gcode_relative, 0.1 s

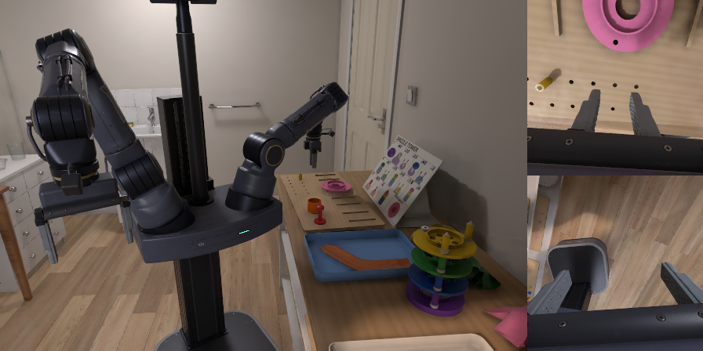R 410 -343 1099, 0 0 -100, 0 -100 0, 110. L -223 628 900, 1 -1 -100, 91 -41 1, 35. Base. Camera 1019 -336 1410, -82 46 -34, 50 87 -3

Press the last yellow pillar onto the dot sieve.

T2 G91 G1 X-23.8 Y3.9 Z-3.9
